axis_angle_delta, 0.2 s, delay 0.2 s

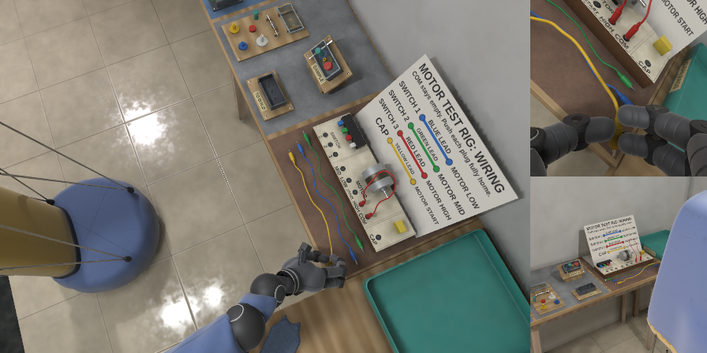R 843 -558 73, 72 1 -70, 49 -72 50, 2, tips 0 -15 159, 15 8 160, -15 11 161. Base. Camera 654 -549 1081, 11 27 -96, 92 -39 0

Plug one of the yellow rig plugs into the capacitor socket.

position: -0.8 -1.6 1.3; rotation: 0.63 -0.66 -0.40 33.9; gripper: 0.0; thumb: 0.0 1.5 -1.0; index: 0.0 -1.1 -0.7; middle: 0.0 -1.4 -0.8
base: 0.0 0.0 0.0
